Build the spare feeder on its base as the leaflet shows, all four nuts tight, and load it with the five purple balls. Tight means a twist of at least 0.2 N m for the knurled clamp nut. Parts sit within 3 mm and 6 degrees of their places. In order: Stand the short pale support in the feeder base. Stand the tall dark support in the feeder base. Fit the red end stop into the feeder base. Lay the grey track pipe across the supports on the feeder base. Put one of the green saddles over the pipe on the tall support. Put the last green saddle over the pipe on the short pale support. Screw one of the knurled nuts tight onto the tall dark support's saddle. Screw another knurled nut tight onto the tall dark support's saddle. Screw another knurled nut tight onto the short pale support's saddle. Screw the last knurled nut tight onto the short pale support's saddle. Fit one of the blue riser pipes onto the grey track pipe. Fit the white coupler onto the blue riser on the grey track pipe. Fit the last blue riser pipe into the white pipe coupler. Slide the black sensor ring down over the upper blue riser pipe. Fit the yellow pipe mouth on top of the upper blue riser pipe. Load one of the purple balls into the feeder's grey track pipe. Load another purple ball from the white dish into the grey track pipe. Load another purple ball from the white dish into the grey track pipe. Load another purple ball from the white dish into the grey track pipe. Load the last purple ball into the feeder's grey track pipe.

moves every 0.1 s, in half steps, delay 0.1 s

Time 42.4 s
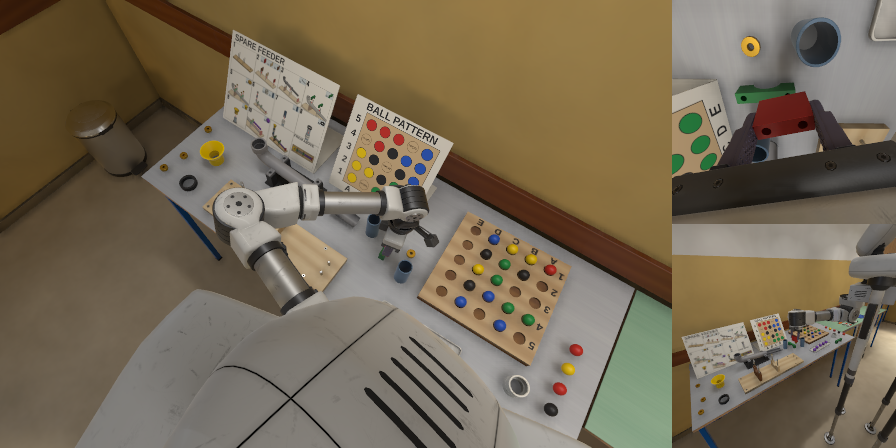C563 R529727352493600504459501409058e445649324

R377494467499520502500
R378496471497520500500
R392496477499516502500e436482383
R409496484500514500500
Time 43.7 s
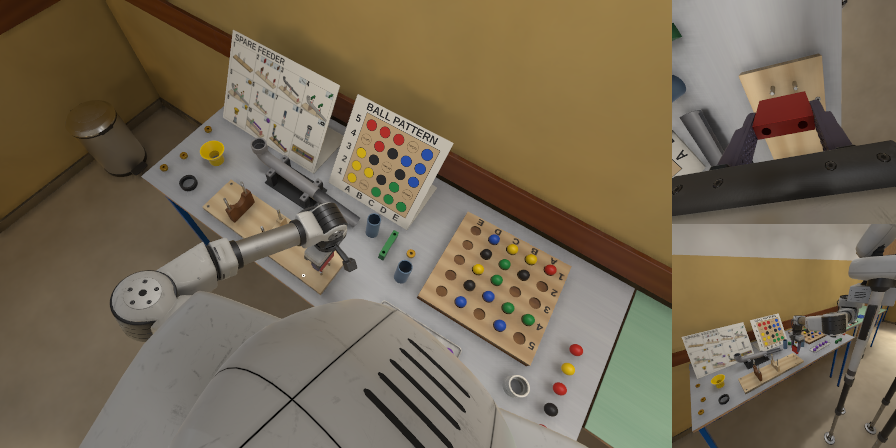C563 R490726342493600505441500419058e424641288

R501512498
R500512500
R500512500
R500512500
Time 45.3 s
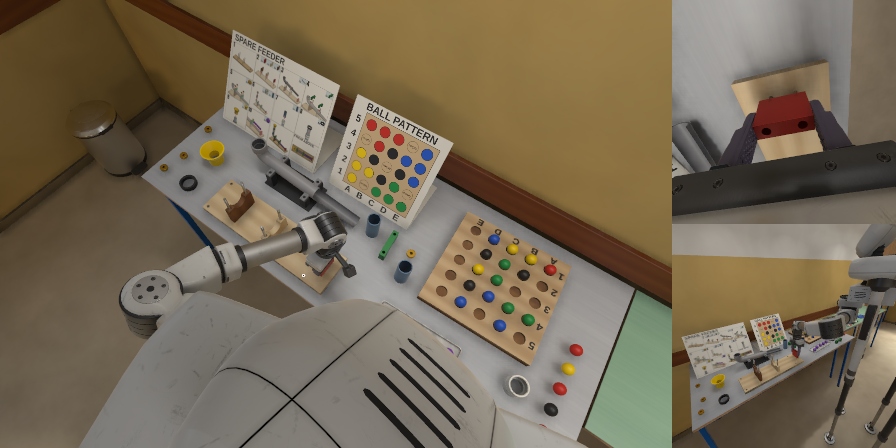C563 R490735342492600505441500419058e424646290

hold
hold
R503508500
R503516500
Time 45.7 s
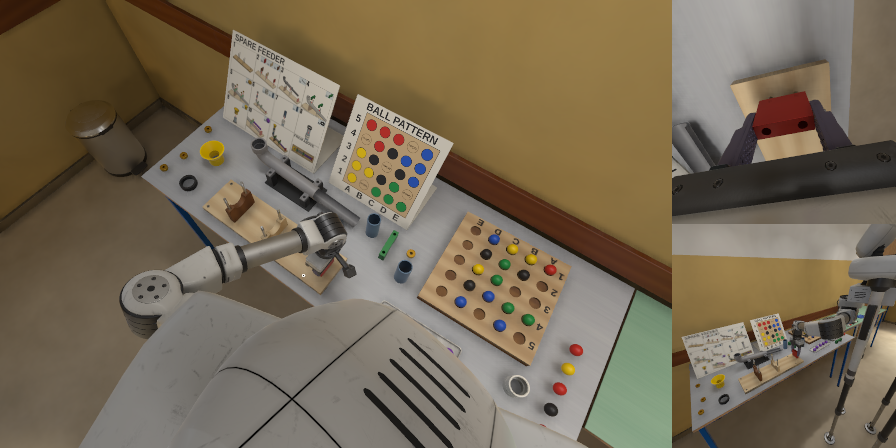C563 R489735342492600505441500419058e424647290

R503518500
R503516497500500500515
R503510497
hold
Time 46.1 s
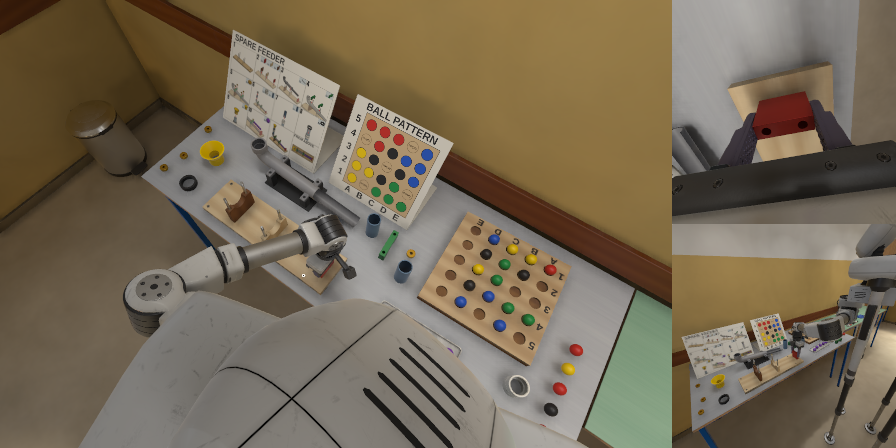C563 R489739342492600505441500419058e425649291

R503502500500500497500
hold
R500500500
hold
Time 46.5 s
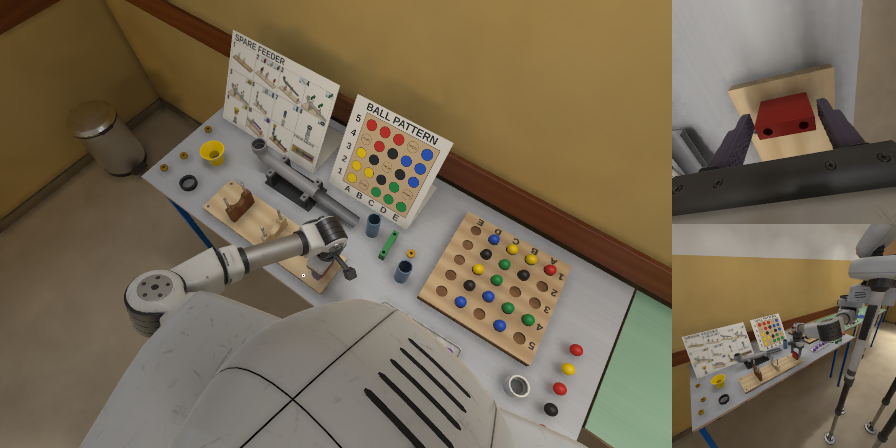C563 R490739342493600506441500419073e425649291

hold
R500482500
R499466502500500500487
R495452509
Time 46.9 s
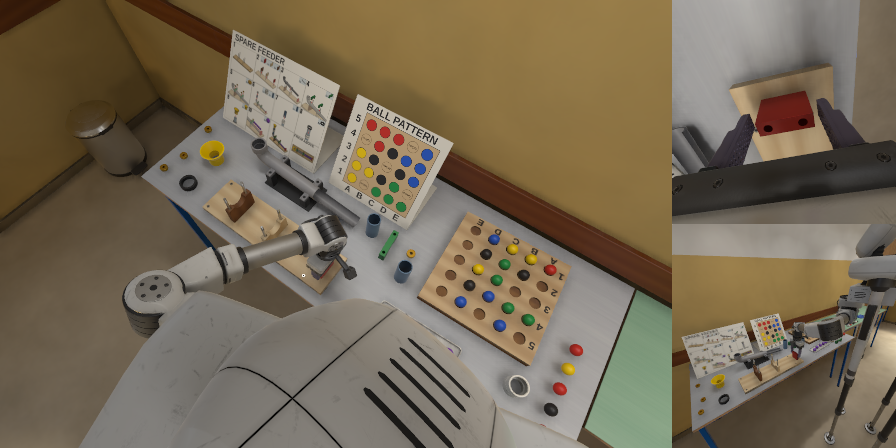C563 R490736342493600506441500419073e424647290

R492450522e501476496
R482460555498500499500e505486510
R473478585497500497500e511498530
R466490605497500497500e515508541
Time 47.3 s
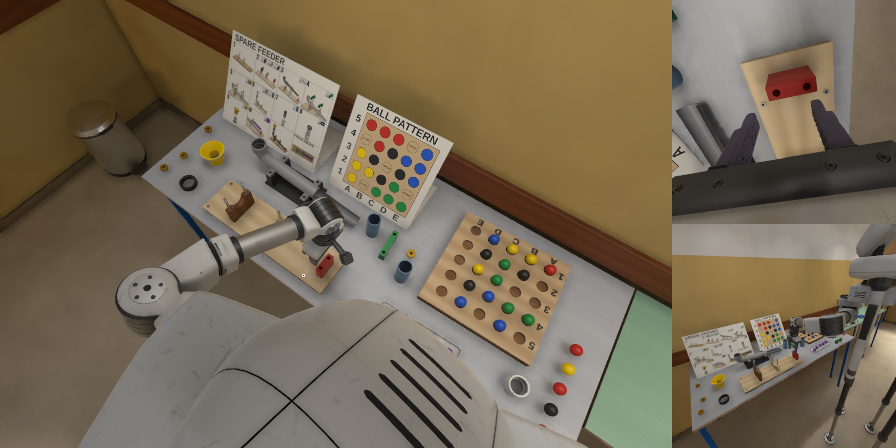C563 R486727352494600505441500419060e425643292

R464494614497500497500
R463498615497500497500
R462498617
R463498615500500497500
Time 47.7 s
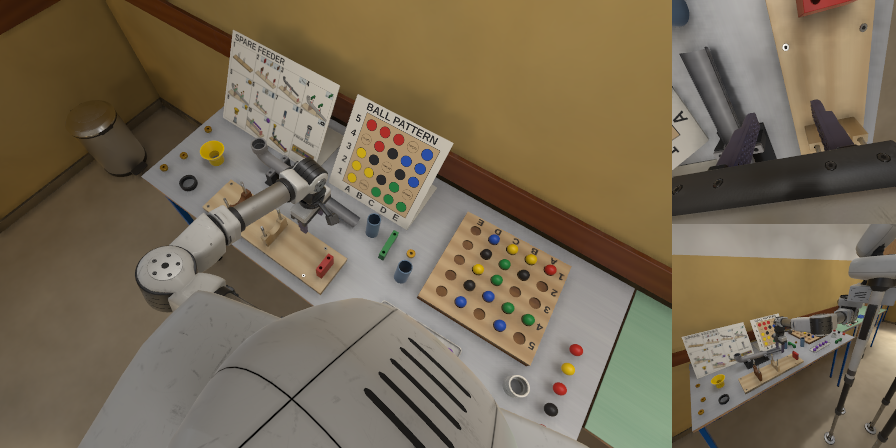C563 R479726376496600502441499419060e430646304

R464498617498500496500
R463498615
R464498611498502499500
R470498598
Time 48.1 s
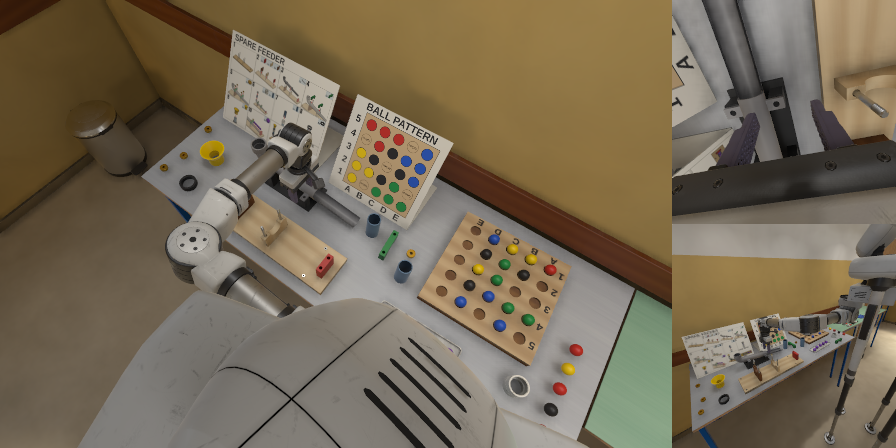C563 R471725400499600500441500419060e439650317

R474500580498500499500
R481500560
R486500538
R493500518
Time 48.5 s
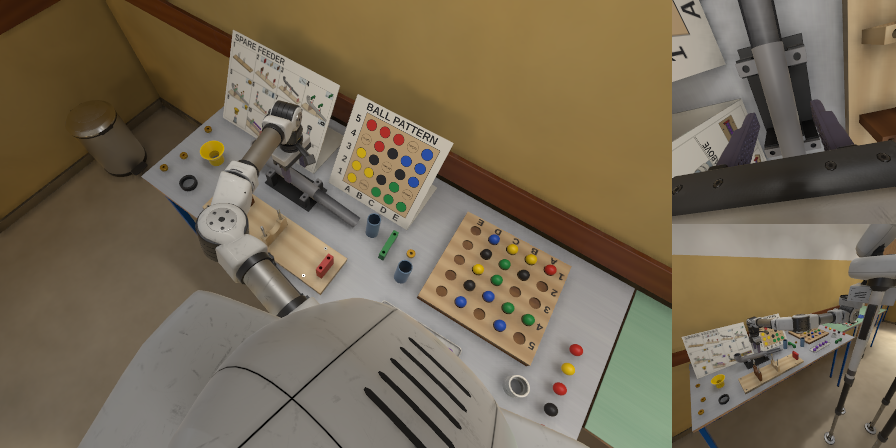C563 R467725413500600499441500419060e446653325

R498500506
hold
hold
R498518499
R497536500
